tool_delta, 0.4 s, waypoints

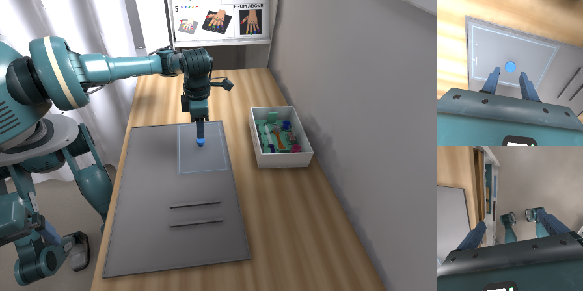R -373 473 171, 0 100 0, -89 0 -46, 110. L -52 481 537, 1 100 0, 12 0 -99, 42. Base. Camera 565, 1 72 70, 100 -1 0

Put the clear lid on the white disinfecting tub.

R500500500 L498501551500500500500 B500500500
